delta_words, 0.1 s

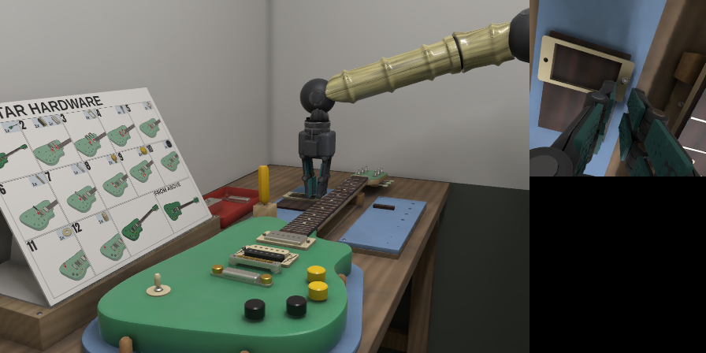R 128 342 1241, 0 100 0, 90 0 -43, 16. Base. Camera 379, 0 24 97, 100 0 0

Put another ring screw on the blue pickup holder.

R up 9 B500500500
